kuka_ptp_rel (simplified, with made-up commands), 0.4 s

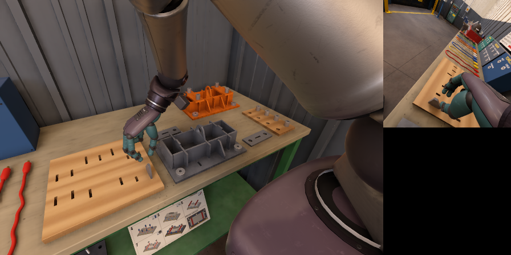R joints -48 52 -48 105 -95 -72 46, 449 201 89, -6 0 -100, -1 100 0, 17, tips 15 31 124, 24 63 125, 7 63 125, -10 40 66, -22 38 59. Torso joints 770. Base. Camera 60 273 434, 71 -42 -56, -50 -87 1

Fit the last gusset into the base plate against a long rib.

PTP_REL {A1 2.09, A2 4.35, A3 2.96, A4 -0.86, A5 3.16, A6 1.15, A7 -3.75}
GRIP(12.7)
SET_thumb({thumb_x 0.1, thumb_y 4.2, thumb_z -1.0})
SET_index({index_x -0.9, index_y -2.0, index_z 0.0})
SET_middle({middle_x -1.0, middle_y -1.4, middle_z -0.1})
